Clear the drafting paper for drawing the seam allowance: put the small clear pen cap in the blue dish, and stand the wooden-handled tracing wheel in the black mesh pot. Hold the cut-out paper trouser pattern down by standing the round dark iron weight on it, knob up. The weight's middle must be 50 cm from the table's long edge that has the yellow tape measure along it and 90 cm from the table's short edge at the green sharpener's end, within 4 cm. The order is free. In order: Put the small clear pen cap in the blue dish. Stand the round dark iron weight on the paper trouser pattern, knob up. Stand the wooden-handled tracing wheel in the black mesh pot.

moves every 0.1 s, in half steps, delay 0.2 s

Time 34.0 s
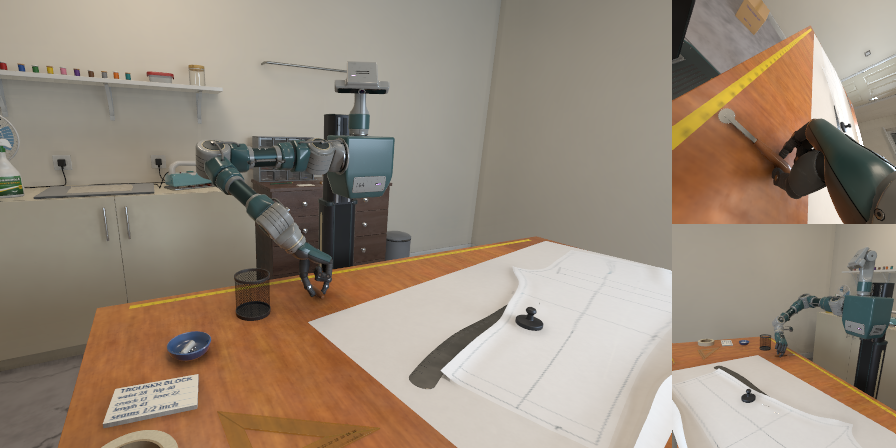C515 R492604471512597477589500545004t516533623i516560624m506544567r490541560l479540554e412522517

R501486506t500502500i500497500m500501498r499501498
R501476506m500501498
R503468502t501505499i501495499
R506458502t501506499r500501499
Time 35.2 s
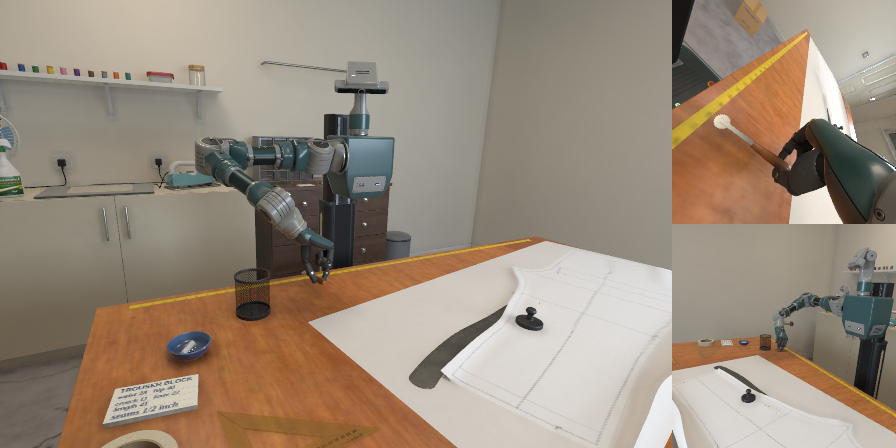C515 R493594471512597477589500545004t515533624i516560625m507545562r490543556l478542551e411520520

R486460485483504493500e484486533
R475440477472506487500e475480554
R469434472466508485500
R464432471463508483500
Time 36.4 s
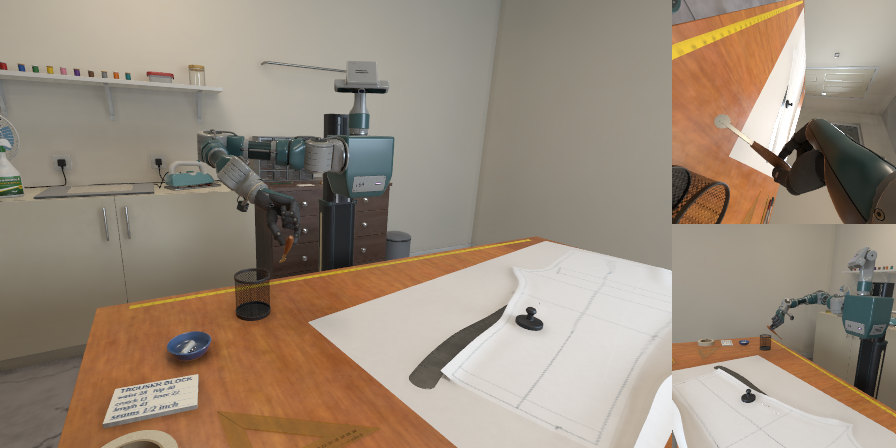C515 R472561454526561425594501534004t515533624i516560625m507545562r490543556l478542551e402517552

R450460450462506487500
R457470444464506488500
R470488443465506490500
R482500457473506493500
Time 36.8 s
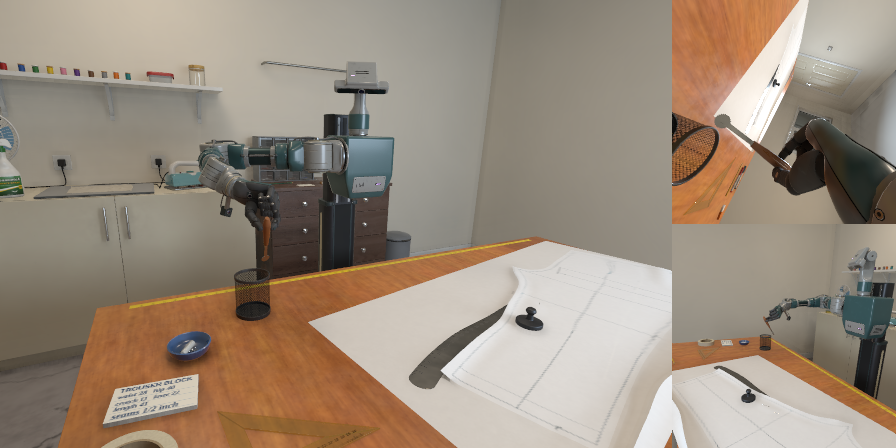C515 R461551444527537411596500529004t515533624i516560625m507545562r490543556l478542551e402527555

R493504480485504497500
R500502497
R502502504499500502500
hold
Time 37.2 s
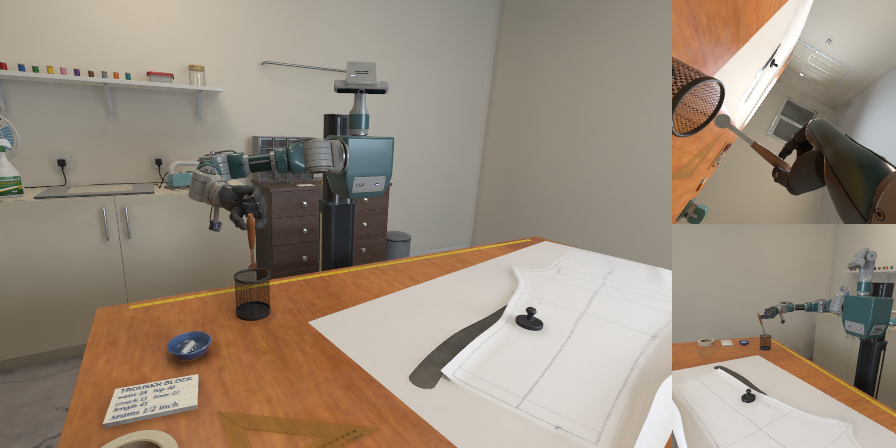C515 R458551436526521406596500526004t515533624i516560625m507545562r490543556l478542551e402533553

R502500501
hold
hold
R500528507
R495558514e505532511
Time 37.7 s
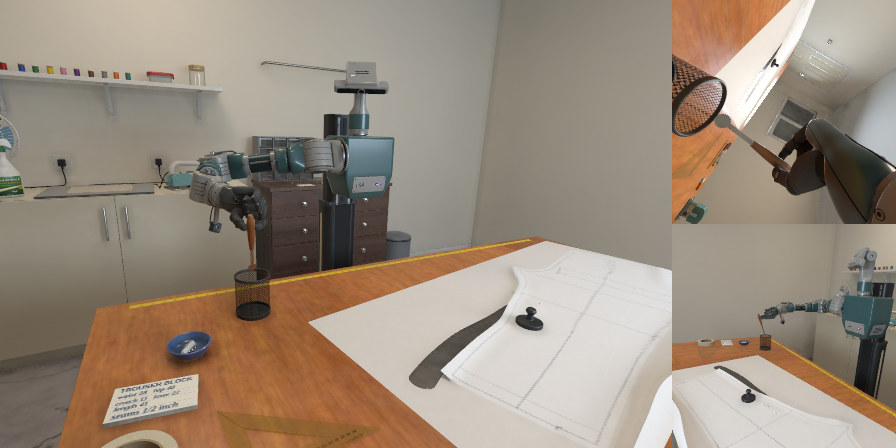C515 R458551436526521406596500526004t515533624i516560625m507545562r490543556l478542551e402533553

R494582515
R495586516
R498580516
R498564516
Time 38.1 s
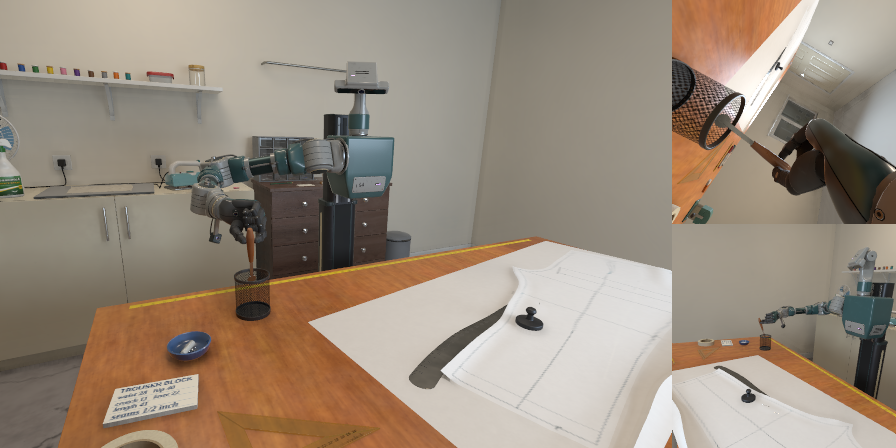C515 R456563439526521406596500526004t515533624i516560625m507545562r490543556l478542551e403539555

R499546512
R501532508
R502516504
hold
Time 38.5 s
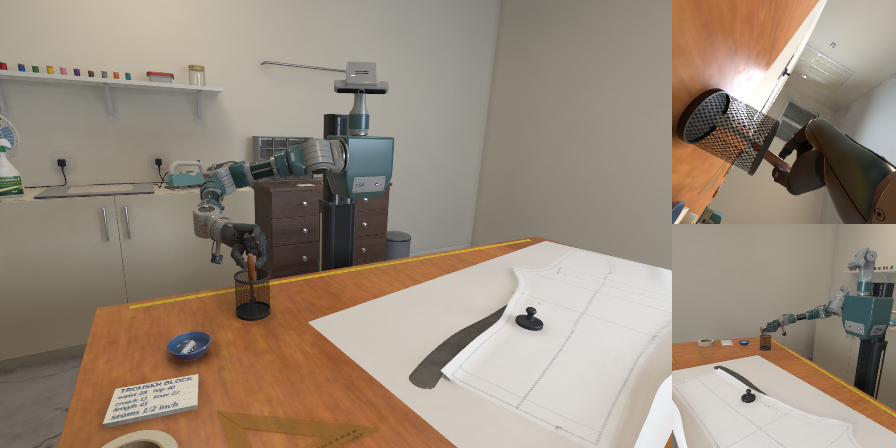C515 R456576441526521406596500526004t515533624i516560625m507545562r490543556l478542551e404544556

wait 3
R502500501
R500500500
hold
hold
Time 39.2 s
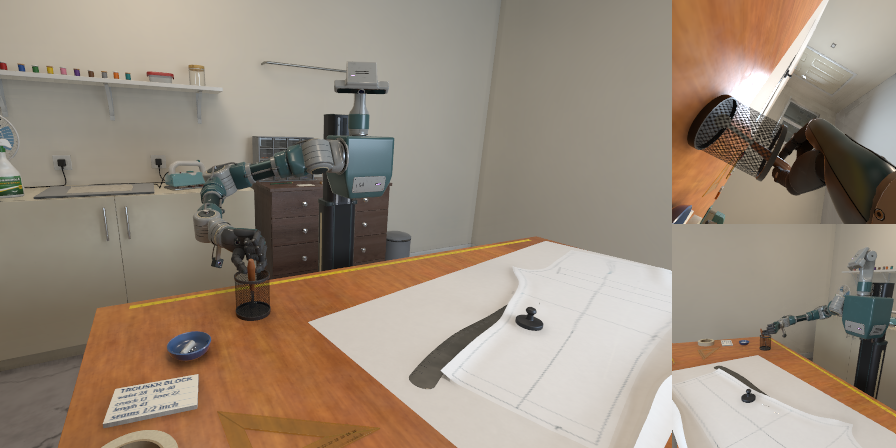C515 R456578441526521406596500526004t515533624i516560625m507545562r490543556l478542551e404544556

hold
Rt500504499i501496499
Rt501500500i500499500
Rt500499500i500501500
Rt500498500i500502500
Rt500498500i500502500
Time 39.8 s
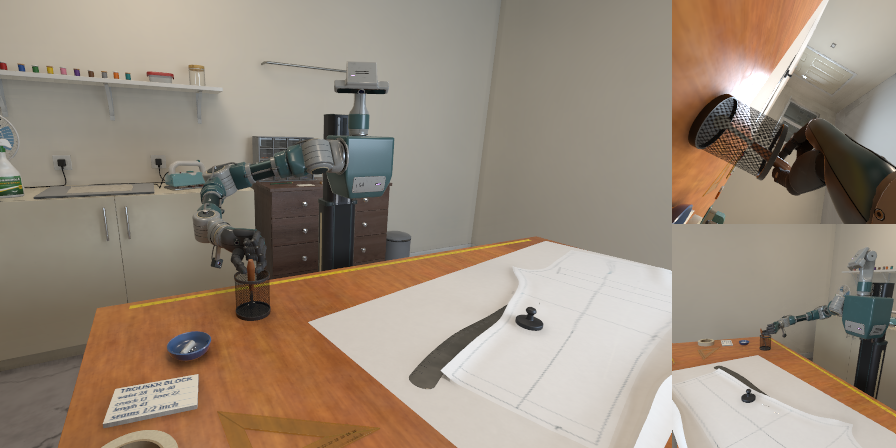C515 R456577441526521406596500526005t516532624i516561625m507545562r490543556l478542551e404544556

Rt500497500i500503500
Rt499492500i499508500m500499504r500498503l500499501
Ri499508500m500499506r500499503l501498505
Rm500500506r500498506l500499504
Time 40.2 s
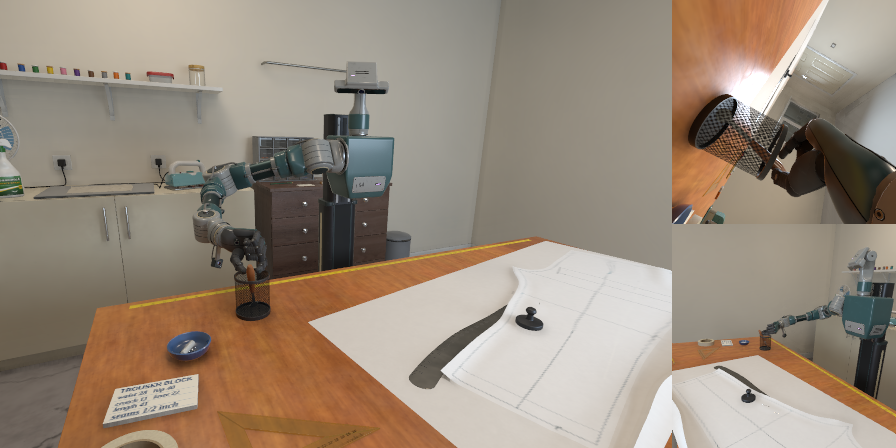C515 R456577441526521406596500526010t516529624i516564625m507545563r490543556l478542551e404544556

Rm500500506l500499503
Rm500500506l500500502
Rm500500502r500500502
R499484504m500500502r500500502l501500502
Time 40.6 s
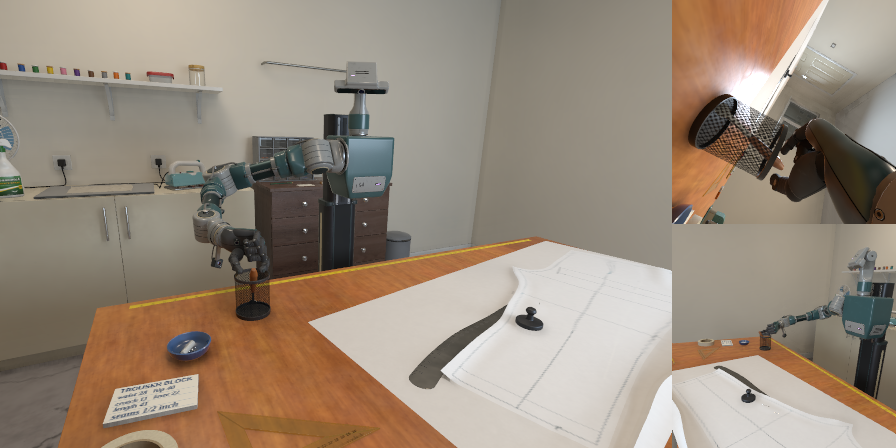C515 R456577441526521406596500526019t515523624i515571625m507544571r490541562l478540556e404544556

R496456512r500500502e497488515
R495434521506500502500r500500502l500500502
R495424526516500505500
R496426532524500505500
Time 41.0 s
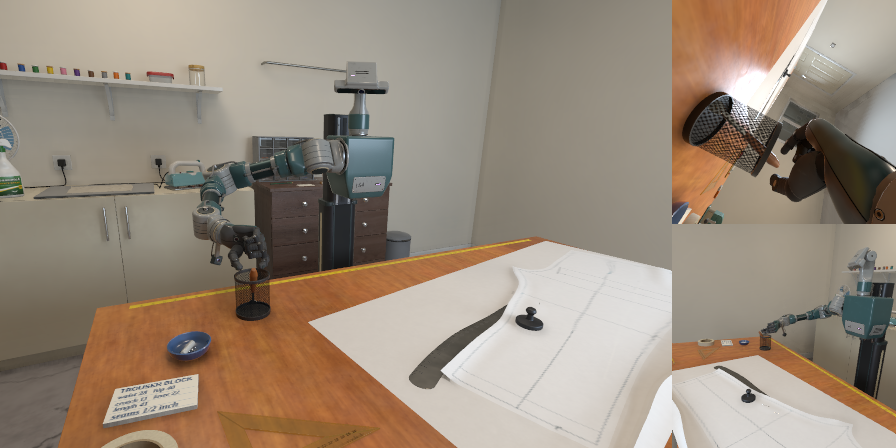C515 R455574442526521406596500526019t515523624i515571625m507544573r490541564l479540558e404542558

R497428538525500506500r500499501l501499501
R496438539524500508500
R496450536521500505500e499454522
R495468526515500503500
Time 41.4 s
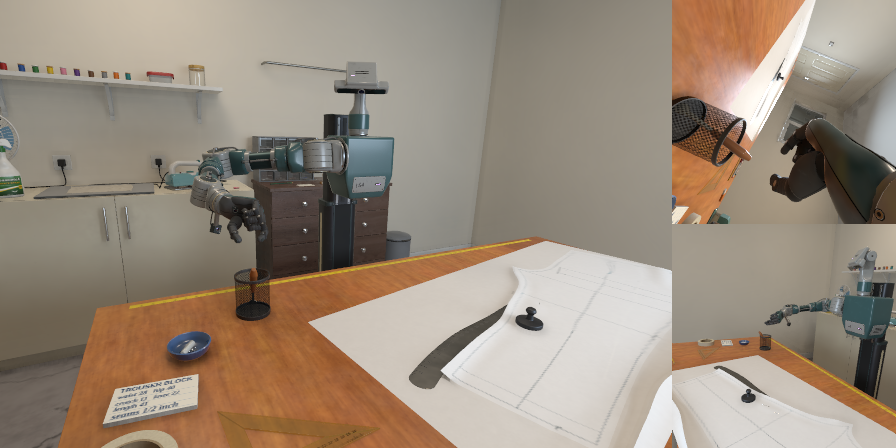C515 R453558450524538411596500526019t515523624i515571625m507544573r490540566l479539559e401524564

hold
hold
hold
hold
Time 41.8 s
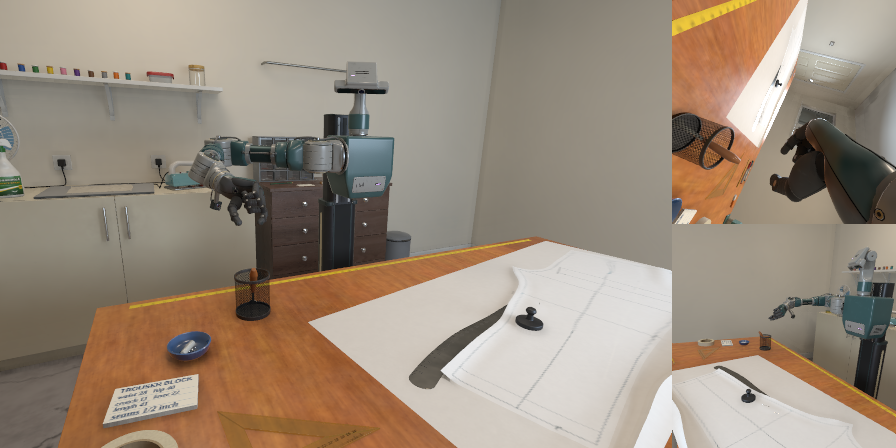C515 R452553454523546414596500526019t515523624i515571625m507544573r490540566l479539560e402520566

R502498501
hold
hold
hold
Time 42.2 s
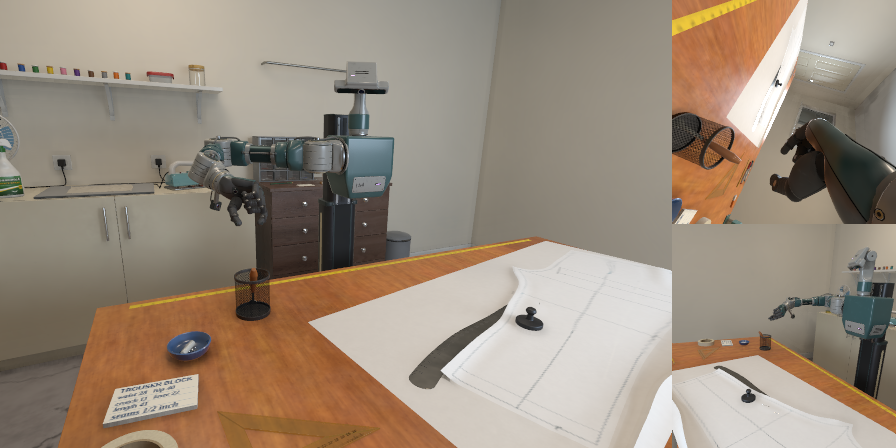C515 R452553454523546414596500526019t515523624i515571625m507544573r490540566l479539560e402520566

hold
hold
hold
hold
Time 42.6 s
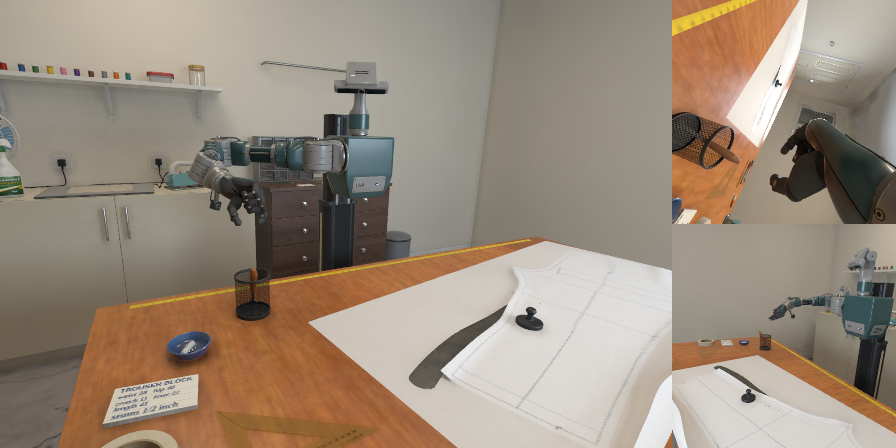C515 R452553454523546414596500526019t515523624i515571625m507544573r490540566l479539560e402520566

done
